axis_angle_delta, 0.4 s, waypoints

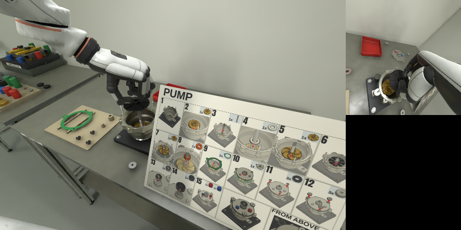R 539 -7 1028, 3 -3 -100, 50 -87 4, 5, tips 25 46 155, 26 81 158, 9 64 89, -15 61 79, -31 59 72. Camera 136 -216 1321, 76 17 -63, 18 -98 -5

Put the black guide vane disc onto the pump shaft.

position: 0.0 0.0 -1.0; rotation: 0.48 -0.75 0.45 0.1; gripper: 0.1; thumb: 0.1 1.5 -0.7; index: 0.3 -1.5 -0.8; middle: 0.0 0.0 0.0; ring: 0.0 0.0 0.0; little: 0.1 0.0 0.0
